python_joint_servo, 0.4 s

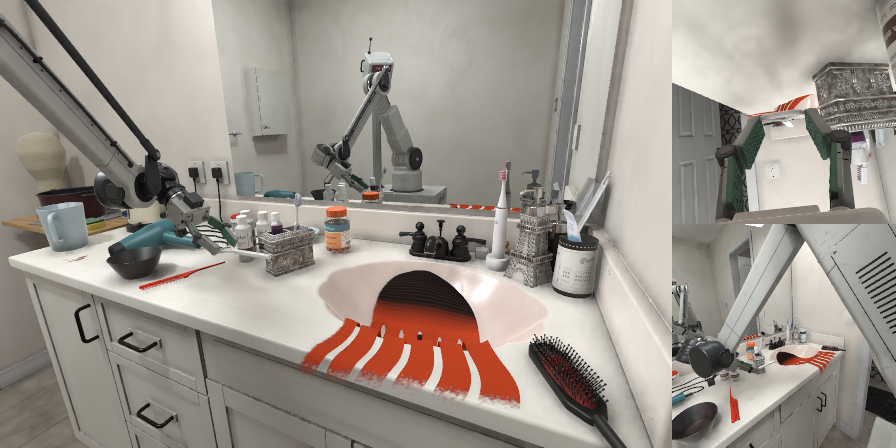R joints -21 32 139 -53 107 -77, 599 14 86, 0 -82 -58, 100 0 0, 45. Torso joints 205. Base. Camera 77 -581 325, 84 47 -26, 48 -88 -5
arm.servo_j([-0.364, 0.558, 2.418, -0.921, 1.870, -1.352])
arm.gripper.move(0.045)
torso.move(0.205)
base.move(0.000, 0.000, 0.000)

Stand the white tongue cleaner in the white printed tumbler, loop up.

arm.servo_j([-0.364, 0.525, 2.377, -0.929, 1.869, -1.354])
arm.gripper.move(0.038)
